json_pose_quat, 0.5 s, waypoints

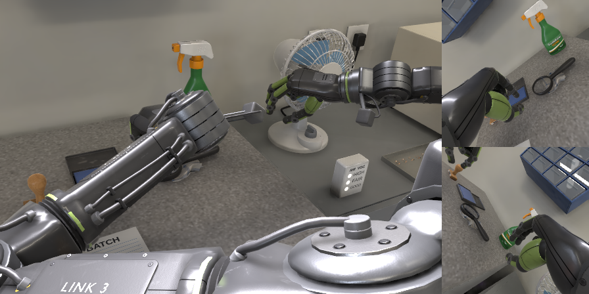R 589 -100 131, 52 24 -82, 53 66 53, 24, tips 15 27 124, 23 67 126, 6 66 125, -10 41 66, -21 39 60. L 534 177 130, 34 1 -94, -94 -1 -35, 5, tips 15 -32 124, 16 -62 125, 7 -44 74, -10 -40 66, -21 -39 59. Camera -58 380 531, 75 -40 -52, -45 -89 4
{"right": {"position": [0.589, -0.100, 0.131], "rotation": [0.206, 0.351, 0.887, 0.219], "gripper": 0.024, "thumb": [0.015, 0.027, 0.124], "index": [0.023, 0.067, 0.126], "middle": [0.006, 0.066, 0.125], "ring": [-0.010, 0.041, 0.066], "little": [-0.021, 0.039, 0.060]}, "left": {"position": [0.534, 0.177, 0.130], "rotation": [0.129, -0.700, 0.692, -0.119], "gripper": 0.005, "thumb": [0.015, -0.032, 0.124], "index": [0.016, -0.062, 0.125], "middle": [0.007, -0.044, 0.074], "ring": [-0.010, -0.040, 0.066], "little": [-0.021, -0.039, 0.059]}}

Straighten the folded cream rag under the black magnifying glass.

{"right": {"position": [0.562, -0.102, 0.154], "rotation": [0.142, 0.384, 0.895, 0.177], "thumb": [0.015, 0.028, 0.124]}, "left": {"position": [0.506, 0.219, 0.157], "rotation": [0.086, -0.668, 0.733, -0.096], "thumb": [0.015, -0.032, 0.125], "index": [0.015, -0.062, 0.125], "middle": [0.006, -0.044, 0.074]}}
